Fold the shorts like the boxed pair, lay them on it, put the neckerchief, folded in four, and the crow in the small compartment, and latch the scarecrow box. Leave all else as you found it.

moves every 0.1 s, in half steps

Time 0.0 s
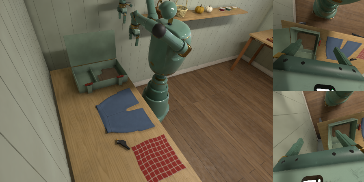C544 R481661661500600501544501410110e542603701 L512670573500600500545500411110e551612512

hold
L495504491
L486510479499498502500
L471522456497498505500
R502498499 L456534434496496507500
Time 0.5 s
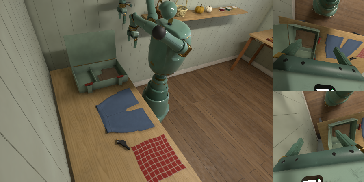C544 R481661661500600501544501410110e541603701 L507673566497600498546500411110e551614509

L445544420495496510500
L440546415493496512500
L442546415493494512500
L444546416493494510486
L450548415493496510500
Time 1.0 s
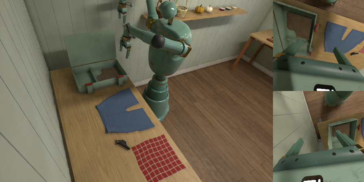C544 R481661661500600501544501410110e542603701 L492686544489599492550499413096e550625498

L456552413493494512467
L466558412492494515500
L472562410492494517475
L481564412492494517500
L487564414492492515490
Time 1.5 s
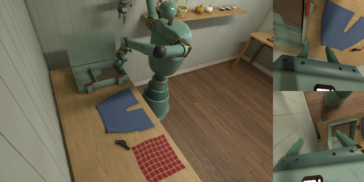C544 R481661661500600501544501410110e542603701 L484703520477596485555500416040e553637487

L492554429491494513500
L496538449495496510500
L498520473496498507500
hold
hold
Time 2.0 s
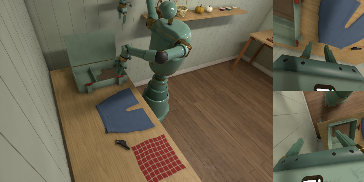C544 R481661661500600501544501410110e542603701 L483710511471594480557500418040e557643481

hold
hold
B500501500
B501505499
B504514497
L501500496 B506523496
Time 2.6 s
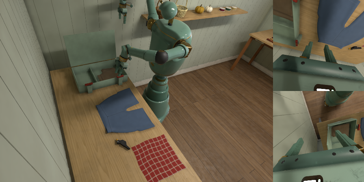C544 R482661659500600501544501410110e543603698 L483710508471594480557500418040e557643478

L502502491502500499500 B508532495
B511541493
B513548491
B514554490
B515559490
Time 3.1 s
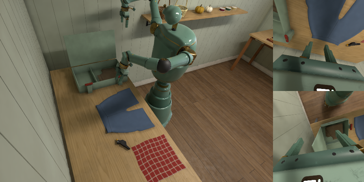C544 R488661639500600501541501409110e550603676 L485710488471594481555500416040e558643456

B517564489
B518567488
B518568488
B517566489
B517565489
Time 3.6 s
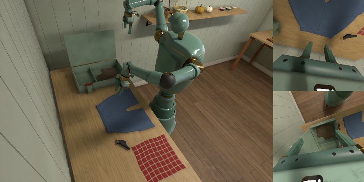C544 R498660604500600501537501407110e560603642 L488710454470594483551501414040e559643422

B517563489
B515558489
B514553491
B512546492
B510538493
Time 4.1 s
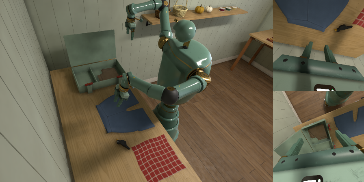C544 R503660580500600502534502406110e568603613 L488710430469594484548501412040e559643393

B508530495
B505521497
B503511498
hold
hold
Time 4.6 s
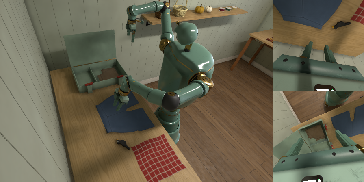C544 R505660572500600502533502406110e570603604 L488710422469594484547501412040e558643384

hold
hold
hold
hold
hold
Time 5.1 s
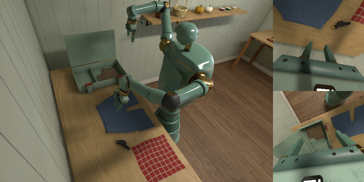C544 R505660572500600501533501406110e570603604 L488710422469594484547500412040e558643384

hold
hold
hold
hold
R500502500498502501500
R498504501494504502500
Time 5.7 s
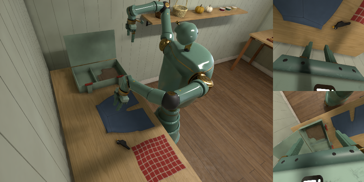C544 R505661572500600501533501406110e570604604 L488710422469594484547500412040e558643384

R498508501490506501500e500526523
R496512499484508503500e497540532
R491516498480510504500e496550537
R490520493478512502500e492558538
R487522485473512502500e486570539
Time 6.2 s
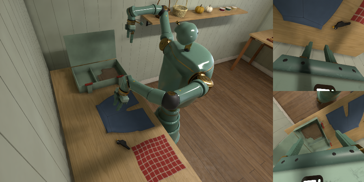C544 R503665571497599486525487404110e569615612 L488710422469594484547500412040e558643384

R483526476471512500500e480580539
R479528464468512499500e470588534
R478526452468510497500e460594526
R475522436466506497500e449600517
R473518420465502496500e437600506
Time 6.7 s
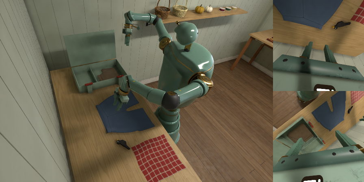C544 R497672560496590458515459410110e560639620 L488710422469594484547500412040e558643384

R474512403467500493500e424596489
R480510387472496489500e411588474
R490520374477492486500e404580457
R503530360484488482500e401562439
R521540350496484478500e397550424
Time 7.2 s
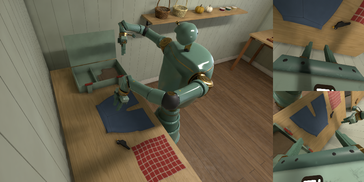C544 R493677529509578438513437423110e535662611 L488710422469594484547500412040e558643384

R539542347504480478500e398532409
R554540349512478484500e404516399
R565536358518478491500e414498390
R574536374522478496500e425482386
R579536392525478501500e437468385
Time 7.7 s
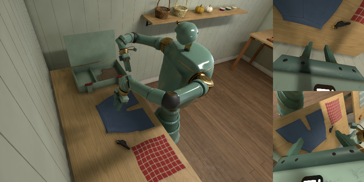C544 R507688490531583453521446419110e510664582 L488710422469594484547500412040e558643384

R578538409529480508500e450460385
R570540427531484514500e464452390
R563542446530486518500e477448398
R554542463527488521500e487448406
R543538475525490522500e496450414
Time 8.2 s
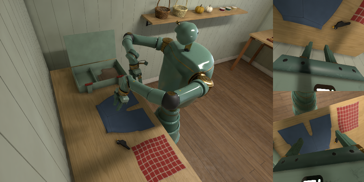C544 R524698472526594480537471412110e501651553 L488710422469594484547500412040e558643384

R532534487523492520500e502454429
R522530491520494519500e507458438
R516526497516496518500e509466445
R508520500513496517500e509474458
R504514501510498512500e508480469
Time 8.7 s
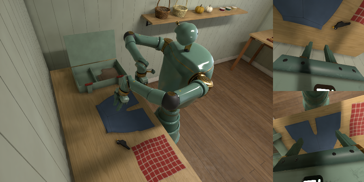C544 R531706469509600500546496411110e503641536 L489710422469594484547500412040e558643384

R502506499504498507500
hold
hold
hold
hold
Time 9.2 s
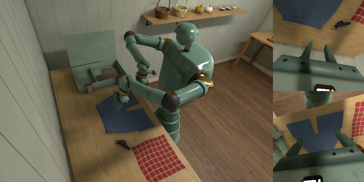C544 R531708469504600504547501412110e504640534 L488710422469594484547500412040e558643384

R502502501 L500502500
R501510502e503492497 L500510500
R500524500e504492493 L500524500e496530495
R500538500e501506489 L502540499e493550492
R500550500502500499500e497520488 L500552500e493558490
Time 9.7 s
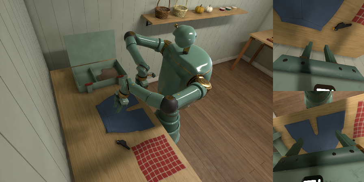C544 R531714469505600504547501412110e504640533 L488717422469594484547500412040e557649383

R500550500e497524488 L498552501500500500500e491554492
R500548500e495526491 L501548502e491550492
R500542500e494526493 L501540502e491546492
R502542499e494528493 L500542500e491546492
R502540501e494528493 L502540499e491542492
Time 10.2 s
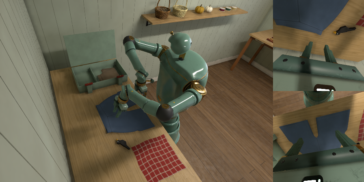C544 R531727469505600504547502412110e503647530 L488730422470594484547500412040e555663380

R501540502e494526493 L502540499e493542490
R500538500e494526493 L502540499e491544490
R502540499e495524491 L500540500e491546490
R502536501e498520492 L501534502e491540490
R502522501e501510496 L502520501e493528492
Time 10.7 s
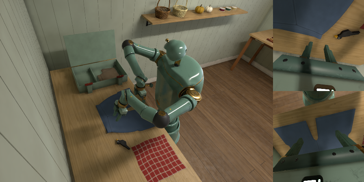C544 R531738469505600504547502412110e501654528 L488740422470594484547500412040e553675378

Re503496497
hold
L502498501
R502504501500500500500
hold
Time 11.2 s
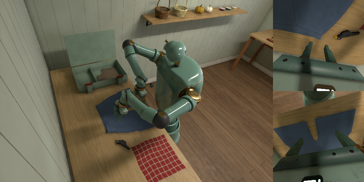C544 R531738469505600504547501412110e502653527 L488740422470594484547500412040e552676377

R501500498500500500494
R507500490
R516500477500500500475
R528502454
R539502434498502501480 L500498500
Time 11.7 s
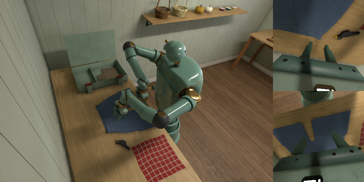C544 R536738462505600504547502412070e503653521 L488740422470594484547500412040e552676377

R545502426
R547502424500500500482
R547502426500500500500
R546504428498500501493
R534502446
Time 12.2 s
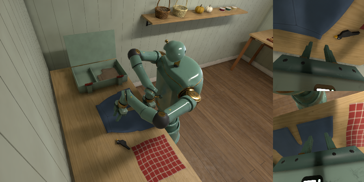C544 R546739444504600504546502411040e513655500 L488740422470594484547500412040e552676377

R521500465
R510498483
R505498494
hold
hold
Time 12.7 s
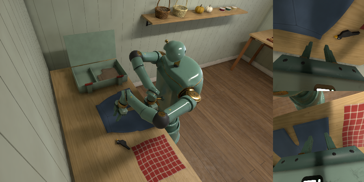C544 R549739439504600504546501411040e516656496 L488740422470594484547500412040e552676377

R503512497 L497510497499500502500
R506526492 L491524492
R512544484e501542475 L483542486499500502500
R516560477501500498500e498566471 L478558481497500505500
R517570474e499580469 L475568478498500507500
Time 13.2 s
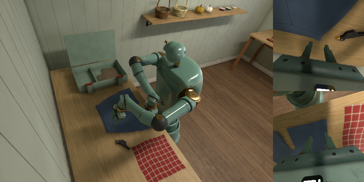C544 R552750435505600505546502411040e516665492 L484751419467593483547500412040e551682377

R519572472501500498500e502586472 L474568476498502507500
R519572474e505594476 L474568476496502507500
R518572476499500498500e509592481 L477568480496500507500
R512558484e507576490 L482556487
R508542491e506560498 L490540493
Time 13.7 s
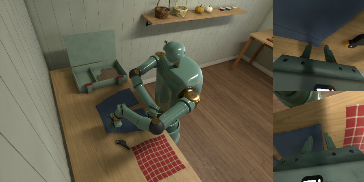C544 R556768429507600506546502411040e518688486 L478768413463591481547500412040e550694379

R505530496e502542501 L497528497
R501524498e502528501 L500522500
R500518500e500518500 L501518502
R500510500e501512502 L501510502
Re501514502
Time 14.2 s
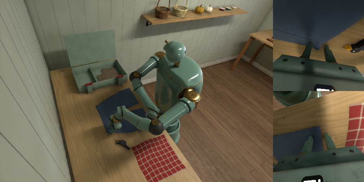C544 R556772429507600505546502411040e518695486 L478771413462590481547501412040e550697380

R500506500499500498492 L501510502500500500493
R497506505 L499508504
R496506507499502498489 L498508507499500498484
R495508510 L496510509
R495508512500500500490 L496510509499500498490
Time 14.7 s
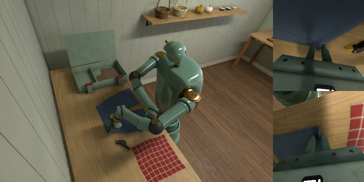C544 R556772430507600505546502411011e517696487 L477771415461590481546501411012e550697381

R494508514 L495510512
R493508512499500498494 L495510510499500498494
R493508512501500498494 L493510512499500498494
R493508512 L495510512
R495508510 L496510509
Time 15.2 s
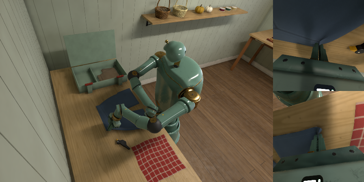C544 R555772432507600505546501411003e515695489 L476771417462590480547500412005e548697383

R496508507500500500500 L498510507
L499510504500500500490
R497508505 L499510502
hold
hold
R496492507 L499500502
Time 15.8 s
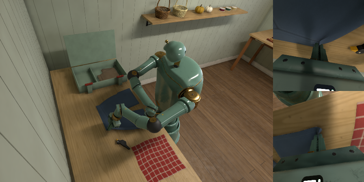C544 R554772433507600504546501411003e515695490 L475771418461590480547500412004e547698384

R495472510 L497490505
R492440515e484464515 L495470510
R490418524e478448523 L494452514
R489412532e474438531 L493446519
R483414542e471436538 L488448524
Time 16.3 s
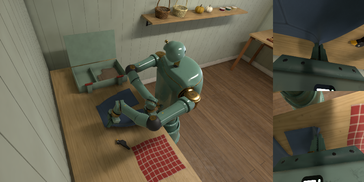C544 R552759437507600504546501411003e509684495 L474764420462590480547500411004e546693384

R475420551 L486452529
R472426560 L485456534502500499500
R470432567 L482460539504502501500
R467442572 L480466539505502503500
R462450576 L479472542505502503500
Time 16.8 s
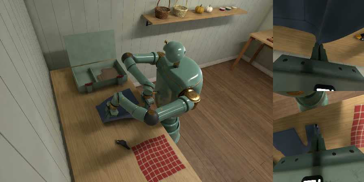C544 R544737454507600504546500411003e501669512 L469752430461591483546503411004e542688390

R459458581e476474588 L478476546505502503500
R458468585e478484596 L479480548506502505500
R457476590e483492599 L477486548506502505500
R457484590 L477490548506502505500
R457494588 L477494548505502503500
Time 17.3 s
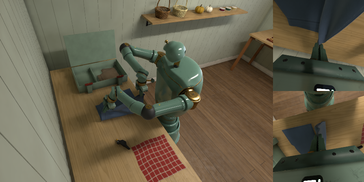C544 R532729477507600504546500411003e496666538 L463747442458590488544508411004e538687399

R457502588 L477496548506502505500
R457510590 L479504550506502505500
R459522587 L477510548506500505500
R460532585e516540597 L476516547507500504500
R459540581e521548592 L477522544507502504500e491516542
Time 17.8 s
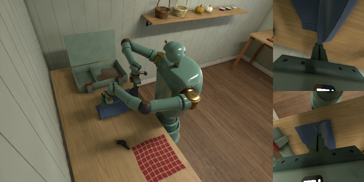C544 R521734499507600504546500411003e498672567 L457749455456589493544514411004e534691411

R461548574 L480524539506502505500
R466558570 L482528539506502505500
R470568563 L485536536507502504500
R473570552 L486536529507502504500
R480568539 L489536520506502505500
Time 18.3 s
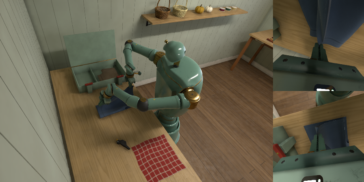C544 R512748515508600505546501411003e505685586 L452757464453588498542520411004e533697421

R489560526 L494532514505502503500
R494554516 L496530509
R495552512 L498528507503502503500
R495550512 L497526505503502503500
R496538509 L499520502
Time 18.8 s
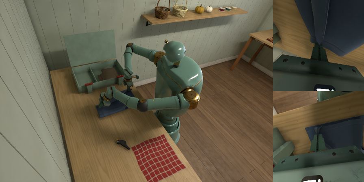C544 R509765522507600505546501411003e508693589 L450766468451587502540524411004e534702425

R500524506 L501512504502500501500
R501512502 L501506502
hold
hold
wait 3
R502498499 L502498499
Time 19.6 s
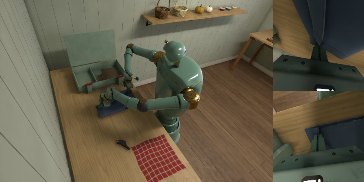C544 R509768522507600505546501411003e508695590 L450768468451587503540525412004e534704425

hold
hold
hold
R499498504500500500506 L499498502502500501515
R498498509500500500521 L498496507505500503520
R495496512 L495496512507502504500
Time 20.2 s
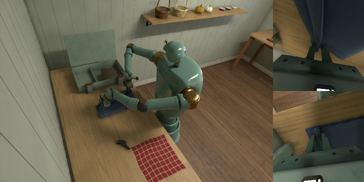C544 R508768523507600505546501411024e509695590 L450768469450587504539527412024e534704425

R492494517500500500506 L492496517510504505506
R490490522 L490490522515504508500
R488482524501498502500 L490480524517506510500
R483462520497490505500 L497460520505512503500
R476444511496478507500 L508444512488520495500
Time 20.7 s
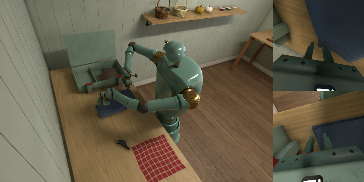C544 R505763528505600504549501413030e513692596 L447763474447583515533537413030e534704423

R472442498495462510500 L528440509476532490500e491452496
R468448484495450510508 L547450503471544486508
R469464472495444506500 L562466499473552485500
R470480463496440501508 L571480500477558486505
R471486458498438501500 L575488501482562487500
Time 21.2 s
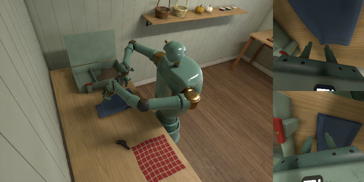C544 R497752523499600500582501443043e511689594 L460752475462591515496514401043e533694417

R472486460498438501505 L575488501482562487505
R472484460496438501500 L578486502481562485500
R472484462496438501505 L578488502481562485505
R474486462499438502500 L577490500481562485500
R472486460499438502507 L579488498479562485507
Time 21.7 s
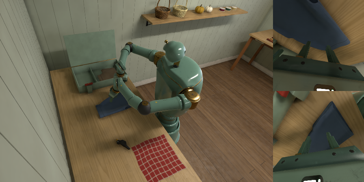C544 R489748512499600497600501498053e504690585 L480748475482597515443502418053e534692410

R472484460496438501500 L579486498482562487500
R473484464496440501500 L573488500482558487500
R481488472498452501500 L558490500484546488500
R487494483499468502500 L539494499489532491500
R493496492499484502500 L520498498494516495500
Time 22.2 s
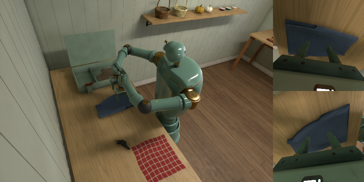C544 R482745504501600495590501544060e500691576 L496745475496600506412499452060e534688410

R499498496 L508498500
hold
hold
R502514499 L502516499
R504532499 L504534499
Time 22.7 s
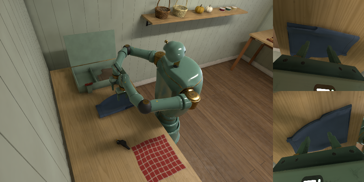C544 R482746503501600495589502546060e500692576 L497746475497600505412499453060e534688410

R507558496 L503558497
R508578493 L505576494
R507580494 L507580494
R505568496 L505568496
R504548499 L504550499
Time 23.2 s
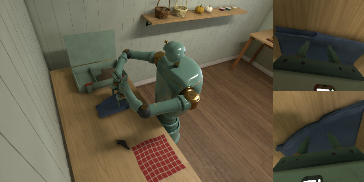C544 R483763502501600495589501546060e501702574 L498763474497600505412500453060e535700409

R502530499 L502532501
R500522500 L502522501
R502522499 L502520499
R502516499 L502518499
R500510500 L501510502
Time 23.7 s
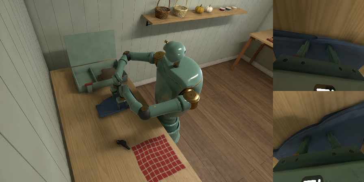C544 R484772502501600495589502546060e501706574 L499772474497600505412500453060e536705410

L501506502
hold
R500504500500500500490 L500506500500500500490
R500504500500500500490 L500506500500500500490
L500506500500500500497
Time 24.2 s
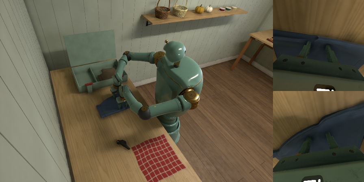C544 R484772502500600495589502546050e501706573 L499772474497600505411499453050e536705410

R500504500500500500497
hold
hold
R501504502499500498490 L502506499500500500490
R501504502499500498490
